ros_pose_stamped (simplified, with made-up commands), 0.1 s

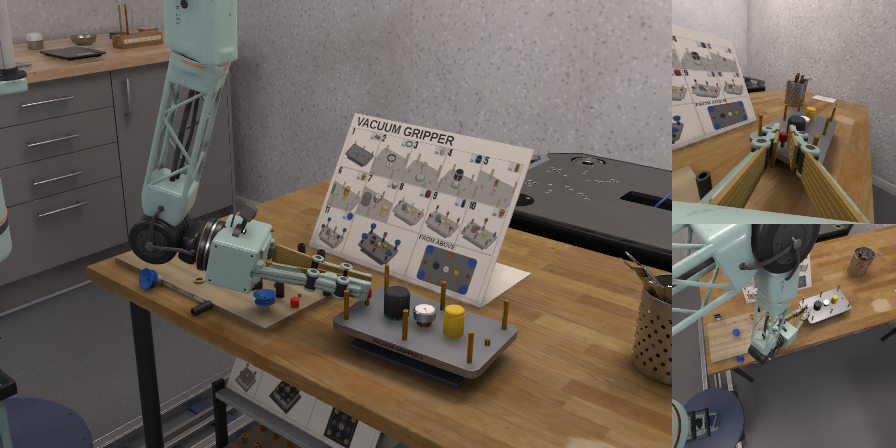R 811 355 87, 81 55 -23, 56 -83 -1, 15. Base. Camera 1532 -523 650, -61 70 -37, 75 66 0
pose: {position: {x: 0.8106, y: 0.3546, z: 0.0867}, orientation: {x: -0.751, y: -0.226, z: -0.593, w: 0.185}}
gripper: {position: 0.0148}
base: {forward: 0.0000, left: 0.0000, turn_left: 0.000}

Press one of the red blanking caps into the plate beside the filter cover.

pose: {position: {x: 0.8106, y: 0.3546, z: 0.0837}, orientation: {x: -0.751, y: -0.225, z: -0.593, w: 0.185}}
gripper: {position: 0.0075}
base: {forward: 0.0000, left: -0.0001, turn_left: 0.000}
